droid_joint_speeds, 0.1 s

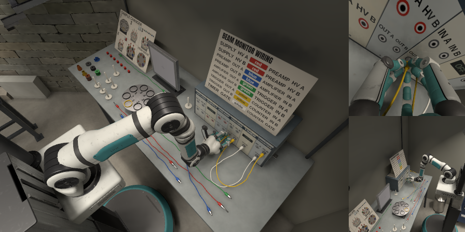R joints 22 67 107 -19 -64 101, 687 -175 75, 94 -6 -35, -12 -98 -15, 19, tips 0 -16 146, 16 -4 147, 10 14 147, -11 16 147, -16 -6 147. Torso joints 844. Base. Camera 186 -435 1064, 34 46 -82, 74 -67 -7

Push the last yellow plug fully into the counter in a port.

[0.00, -0.63, 0.39, -0.05, 0.82, 0.02, 0.80, 0.000, -0.033, -0.007, 0.021, -0.003, -0.003, 0.021, 0.031, -0.007, -0.021, 0.022, -0.007, -0.035, -0.010, -0.002, 0.001, 0.000, 0.000, 0.00]
